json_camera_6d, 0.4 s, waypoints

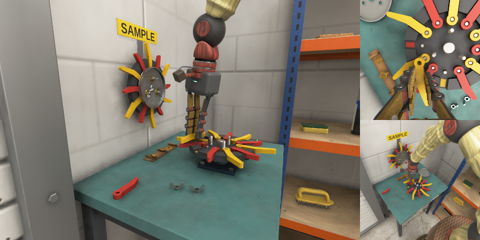R 47 32 586, -10 93 35, 60 34 -73, 16. Base. Camera 260, 0 -98 -21
{"arm": {"position": [0.047, 0.032, 0.586], "rotation": [0.795, -0.140, 0.590, 0.599, 0.336, -0.727], "gripper": 0.016}, "base": [0.000, 0.000, 0.000]}

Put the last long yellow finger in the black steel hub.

{"arm": {"position": [0.056, 0.048, 0.532], "rotation": [0.854, -0.119, 0.507, 0.515, 0.338, -0.788], "gripper": 0.009}, "base": [0.000, 0.000, 0.000]}
